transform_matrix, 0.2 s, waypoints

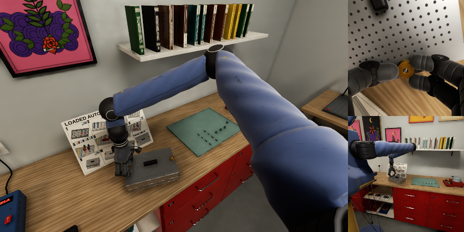R 681 -37 72, 0 0 -100, -86 51 0, 13, tips 0 -21 158, 15 14 161, -15 15 161. Base. Camera 137 -41 757, 73 -34 -59, -42 -91 0
matrix: -0.507 -0.862 0.002 0.681 -0.862 0.507 0.004 -0.037 -0.005 0.001 -1.000 0.072; gripper: 0.013; thumb: 0.000 -0.021 0.158; index: 0.015 0.014 0.161; middle: -0.015 0.015 0.161
base: 0.000 0.000 0.000

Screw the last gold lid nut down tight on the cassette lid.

matrix: -0.824 -0.567 0.002 0.682 -0.567 0.824 0.004 -0.037 -0.005 0.002 -1.000 0.072; gripper: 0.000; thumb: 0.000 -0.017 0.157; index: 0.015 0.010 0.158; middle: -0.015 0.009 0.157
